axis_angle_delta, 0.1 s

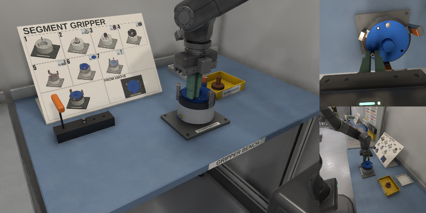R 451 143 118, 0 0 -100, -1 -100 0, 8. Base. Camera -38 579 459, 72 -48 -51, -55 -84 1

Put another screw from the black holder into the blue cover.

position: 0.1 0.0 -0.1; rotation: 0.00 0.00 -1.00 26.0; gripper: 0.0
base: 0.0 0.0 0.0
